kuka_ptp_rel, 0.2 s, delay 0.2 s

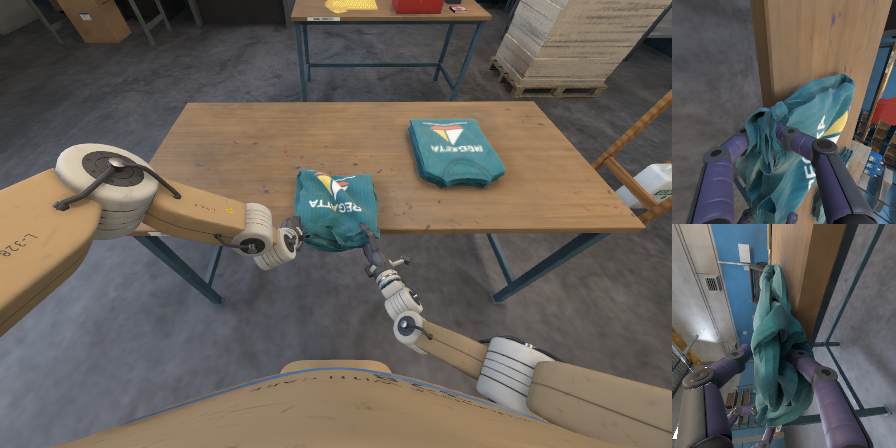R joints 16 2 -61 42 37 17 -144, 500 -80 14, 93 34 -14, -13 -5 -99, 28, tips 0 -44 146, 0 0 147. L joints 77 5 -131 82 -26 -50 -24, 509 103 45, 71 -8 -70, 70 1 71, 3, tips 0 -6 143, 0 -25 145. Torso joints 586. Base. Head 0 54. Camera 90 0 645, 59 0 -81, 0 -100 0

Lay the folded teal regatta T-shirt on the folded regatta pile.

R: GRIP(19.8)
R: SET_thumb({thumb_x 0.0, thumb_y 3.1, thumb_z 0.0})
L: GRIP(0.0)
